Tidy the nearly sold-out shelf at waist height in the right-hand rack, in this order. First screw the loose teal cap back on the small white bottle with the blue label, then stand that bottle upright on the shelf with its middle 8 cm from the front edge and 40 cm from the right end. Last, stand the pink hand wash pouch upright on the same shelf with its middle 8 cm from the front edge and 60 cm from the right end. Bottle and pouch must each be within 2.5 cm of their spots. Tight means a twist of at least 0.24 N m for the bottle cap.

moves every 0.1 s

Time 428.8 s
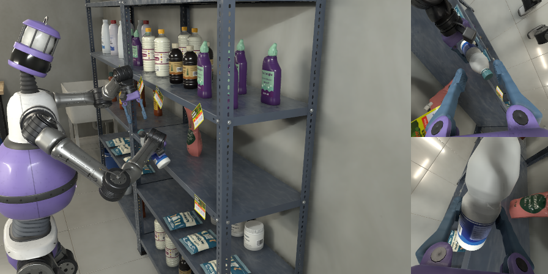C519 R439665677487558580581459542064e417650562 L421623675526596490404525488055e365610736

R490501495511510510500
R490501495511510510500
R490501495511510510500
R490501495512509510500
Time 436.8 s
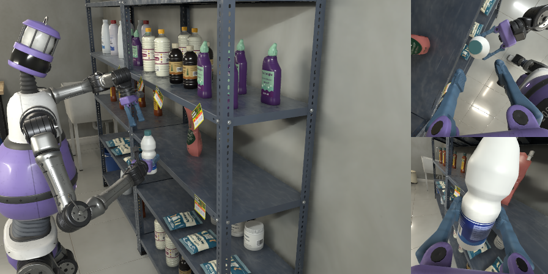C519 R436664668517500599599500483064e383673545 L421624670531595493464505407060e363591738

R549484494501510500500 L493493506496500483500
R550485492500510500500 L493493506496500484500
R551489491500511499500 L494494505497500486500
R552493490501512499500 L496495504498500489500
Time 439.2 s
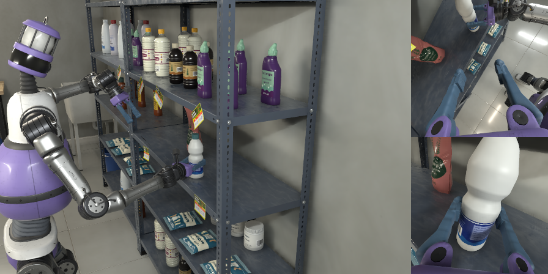C519 R489666659555498584584500445064e396672563 L418621673556582487466509406060e354594751

R500499500500500500536
R500500500
hold
hold
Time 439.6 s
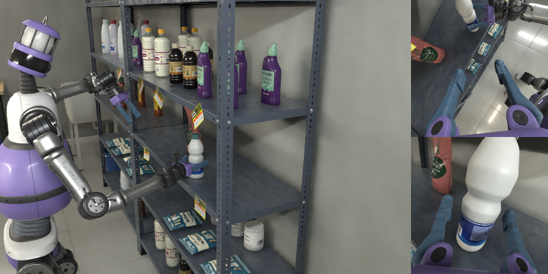C519 R489666659555498584584500445100e396672563 L418621673556582487466509406060e354594751

hold
R495500494
R488500483
R481499472
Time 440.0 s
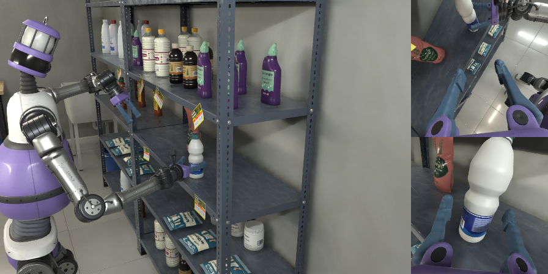C519 R485666653555498584584500445100e394673559 L418621673556582487466509406060e354594751

R475497464500499500500
R466495473498496501500
R458494492496491502500
R459494515495487503500
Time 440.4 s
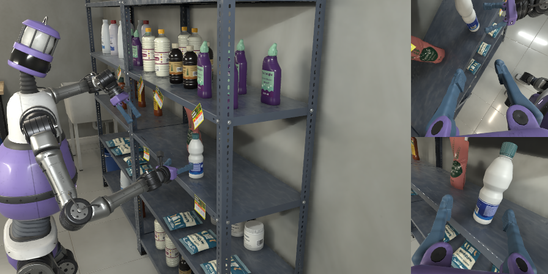C519 R469664646547503588588499453100e388668540 L418621673556582487466509406060e354594751

R465495535494486503500
R474496546494487503500e530486511
R482497550494489503500e529493526
R491497552493492503500e527498537
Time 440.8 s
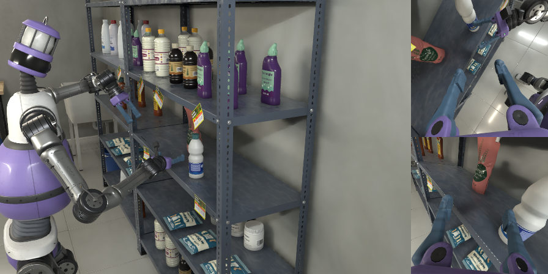C519 R459663666530513594595500469100e399662543 L418621673556582487466509406060e354594751

R501496553494496502500
R510496552494500502500
R517497550495502502500
R521497548495504502500
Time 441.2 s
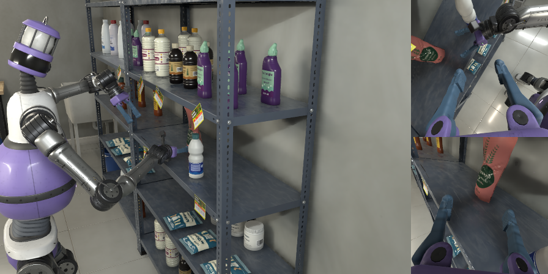C519 R464661689530521593595500470100e408663566 L418621673556582488466509406060e354594751

R523497547495505501500
R524497548496506501500
R524497548496506502500
R521497542496505502500
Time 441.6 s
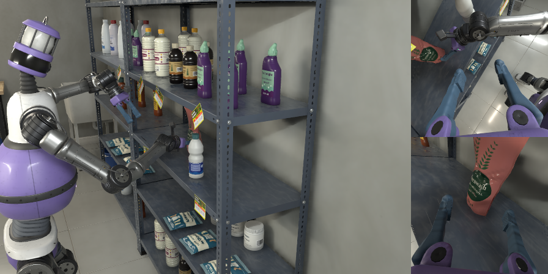C519 R474660710536528589593500462100e412658591 L418621673556582488466509406060e354594751

R516498534496504501500
R510499522498503501500
R505499509
R502500501500501500500
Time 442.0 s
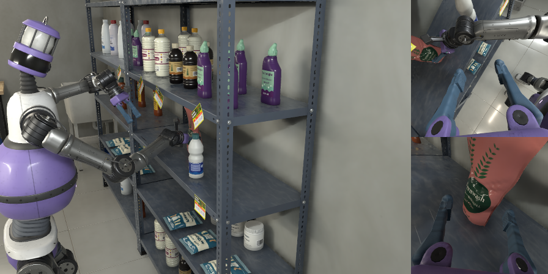C519 R478659718539531587591500459100e413653603 L418621673556582487466509406060e354594751

hold
hold
R503500507
R508500518
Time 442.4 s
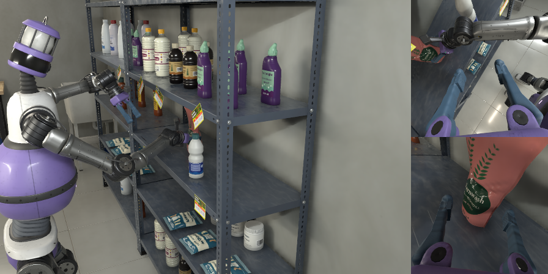C519 R479659720539530587591500459100e413652604 L418621673556582487466509406060e354594751

R512500525500501500500
R513500527
R512500525
R511500521500501500460
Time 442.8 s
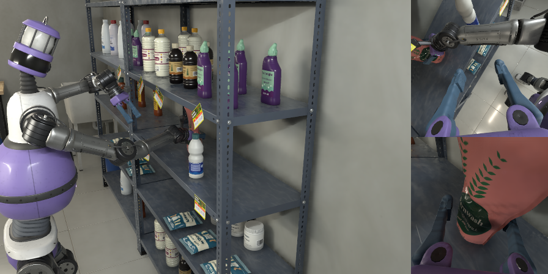C519 R484659731539530587591500459100e413641619 L418621673556582487466509406060e354594751

R507500513
R503500506499501500460
R502500502499500500460
R501500502500500500490
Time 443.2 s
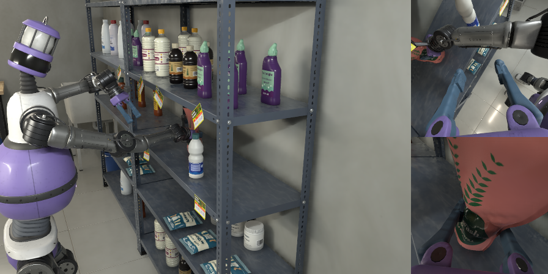C519 R486660734540531586591500458046e411635626 L418621673556582487466509406060e354594751

R500499502500500500490
R500499501
hold
hold
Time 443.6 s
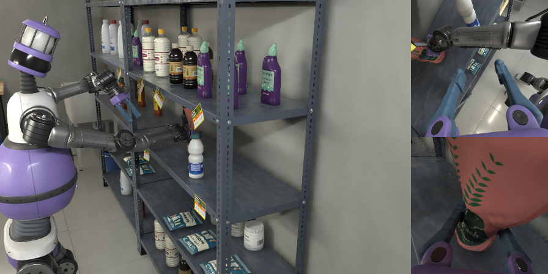C519 R486660734540532586591500458040e411634627 L418621673556582487466509406060e354594751

hold
hold
hold
R500499500501500500496
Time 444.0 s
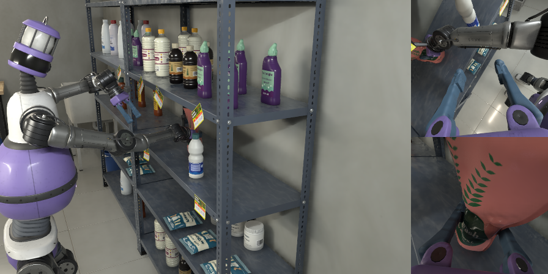C519 R486659734540532586591500458039e411634627 L418621673556582487466509406060e354594751

hold
hold
R500498500
hold
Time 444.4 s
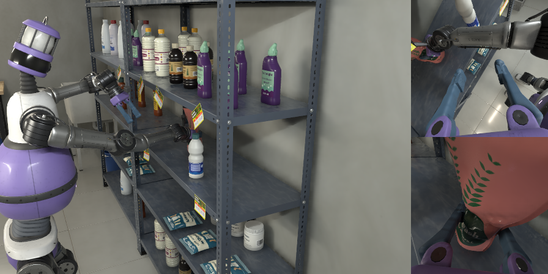C519 R486659734540531586591500458038e411634627 L418621673556582487466509406060e354594751

hold
hold
R500498500
R500493500
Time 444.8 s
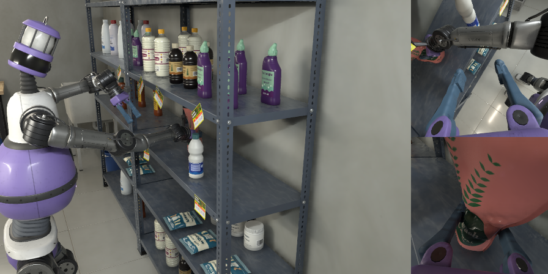C519 R486659734540531586591500458038e411634627 L418621673556582487466509406060e354594751

R499486499
R497483496501499500500
R493484490501497500500 L499499499
R487487479501494499500
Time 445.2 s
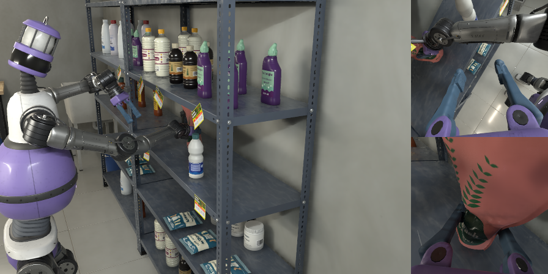C519 R484654731537531587592500461038e414637621 L418621673556582487466509406060e354594751

R480493470500491500500
R477497464500491500500
R475496464501492500500
R475496464501494500500
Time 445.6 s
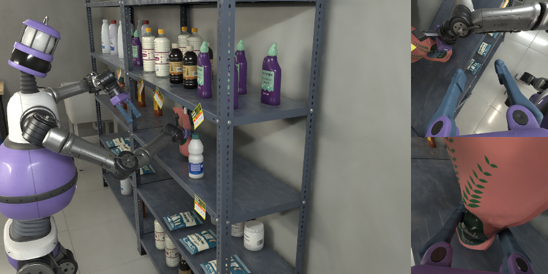C519 R474653716527531591596500471038e417648600 L418621673556582487466509406060e354594751

R476497467501496500500
R482501474e495516472
R488504483
R493508491
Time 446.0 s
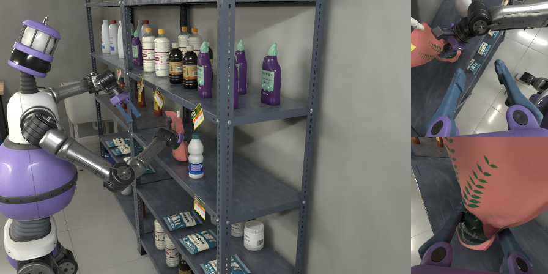C519 R467655706525531592596500474038e416655587 L418621673556582487466509406060e354594751

R497511496
R499513498
R500511499
R500506499
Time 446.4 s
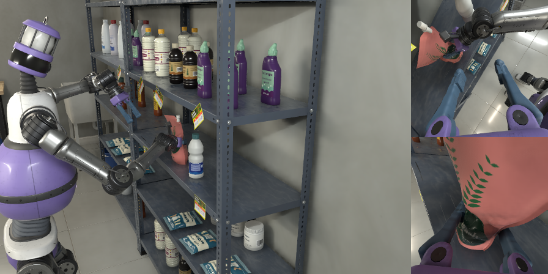C519 R466660705525530592597500474038e414657586 L418621673556582487466509406060e354594751

hold
hold
hold
hold
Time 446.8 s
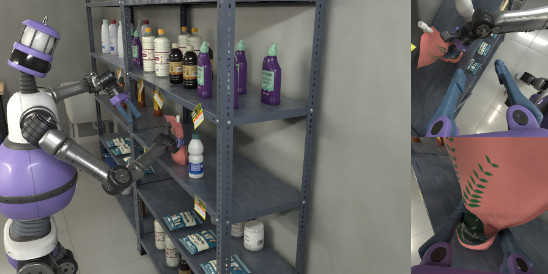C519 R466660705525530592597500474038e414657586 L418621673556582487466509406060e354594751

R500504500499499501508
R500503500499499501518
R500503500500500500500
R500503500
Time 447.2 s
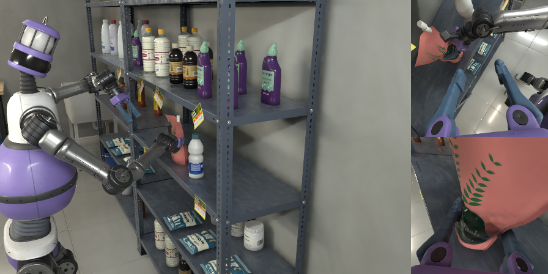C519 R467660705525530592597500474056e414657586 L418621673556582487466509406060e354594751

hold
R500502500499500501509
hold
R500500500500500500512
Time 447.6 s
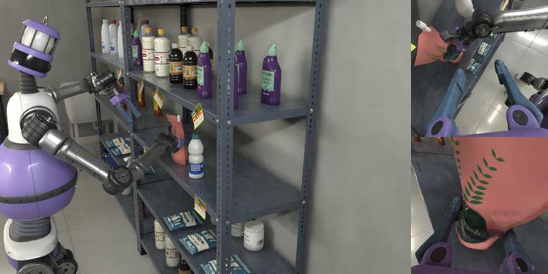C519 R467660705524531592597500474070e414657586 L418621673556582487466509406060e354594751

R499499500
hold
hold
R501500500500500500522
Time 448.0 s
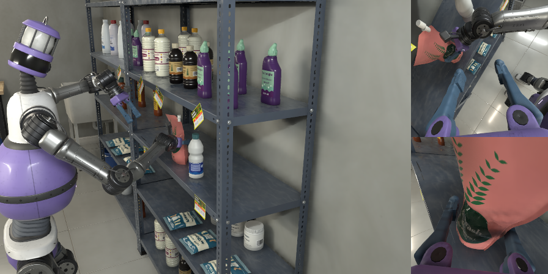C519 R466660705524531592597500474082e414657586 L418621673556582487466509406060e354594751

R500499500
hold
hold
hold
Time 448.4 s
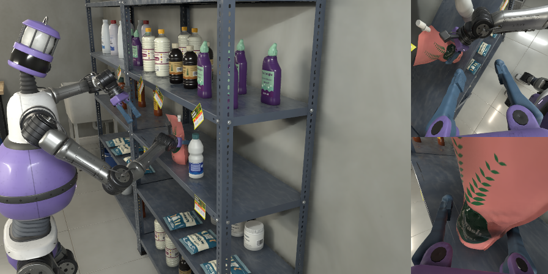C519 R466660705524531592597500474100e414657586 L418621673556582487466509406060e354594751

hold
hold
hold
hold
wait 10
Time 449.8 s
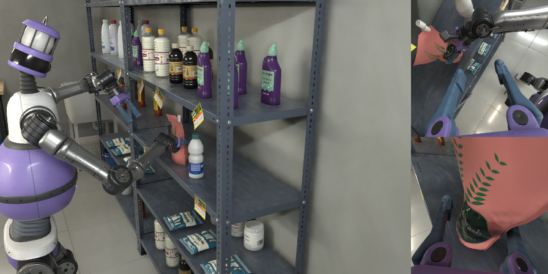C519 R466660705524531592597500474100e414657586 L418621673556582487466509406060e354594751

R500501490
R499501481
R498500476
R497499475
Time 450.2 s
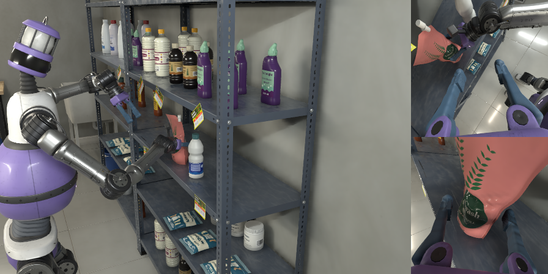C519 R466660697525531592597500474100e414658579 L418621673556582487466509406060e354594751

R497500474
R497501474
R495501475500499500500
R492501475500497500500
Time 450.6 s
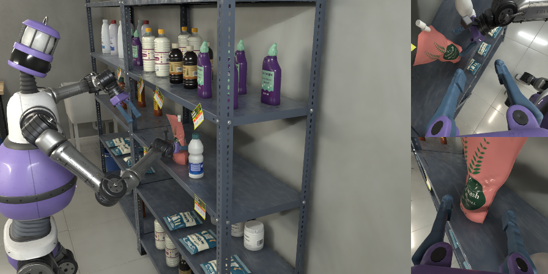C519 R464660685524531592597500475100e412659567 L418621673556582487466509406060e354594751

R487502475500496500500
R482503475500494500500
R474504475500491500500
R468505475500489500500
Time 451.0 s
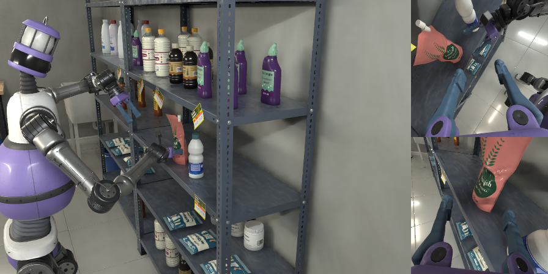C519 R454662673514531594599500486100e409658554 L418621673556582487466509406060e354594751

R470505480500490500500
R477503486500492500500
R488502493500495500500
R496501498
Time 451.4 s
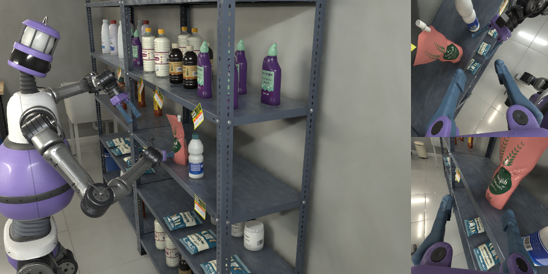C519 R446663668505531595600500495100e405658546 L418621673556582487466509406060e354594751

hold
hold
hold
hold
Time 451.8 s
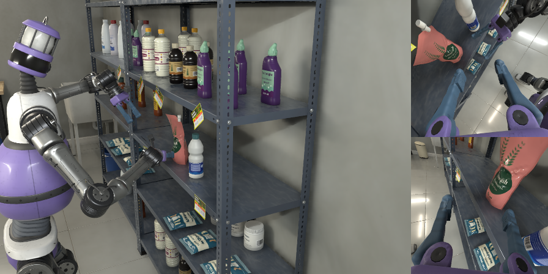C519 R446663668504531595600500495100e405658546 L418621673556582487466509406060e354594751

hold
hold
hold
hold
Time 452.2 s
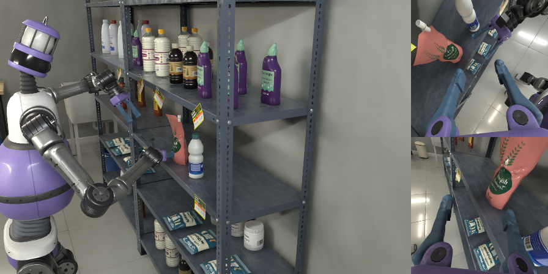C519 R446663668504531595600500495100e405658546 L418621673556582487466509406060e354594751

done
